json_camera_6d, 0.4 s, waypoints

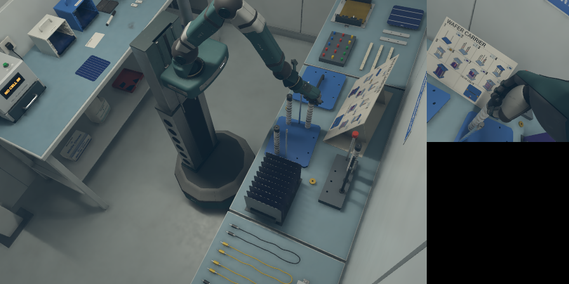R 435 -186 1581, 28 34 90, 83 39 -41, 18, tips 15 29 124, 24 62 126, 6 63 125. Base. Camera 1564, -16 -51 -85
{"arm": {"position": [0.435, -0.186, 1.581], "rotation": [0.489, -0.854, 0.176, 0.827, 0.390, -0.405], "gripper": 0.018, "thumb": [0.015, 0.029, 0.124], "index": [0.024, 0.062, 0.126], "middle": [0.006, 0.063, 0.125]}, "base": [0.000, 0.000, 0.000]}

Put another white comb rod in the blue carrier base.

{"arm": {"position": [0.435, -0.185, 1.584], "rotation": [0.489, -0.854, 0.175, 0.826, 0.390, -0.407], "gripper": 0.003, "thumb": [0.017, 0.044, 0.120], "index": [0.022, 0.053, 0.123], "middle": [0.006, 0.057, 0.123]}, "base": [0.000, 0.000, 0.000]}
